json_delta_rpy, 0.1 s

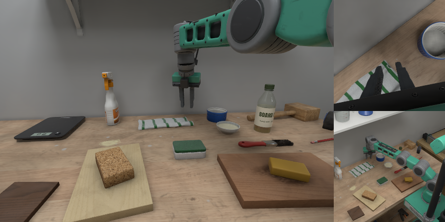R 766 126 954, 24 -10 -96, -40 -91 -1, 30. Camera 47 280 1150, 95 -8 -30, -9 -100 -1

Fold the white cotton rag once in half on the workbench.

{"arm": {"rotation": {"roll": 0.0, "pitch": -0.2, "yaw": -0.3}}}
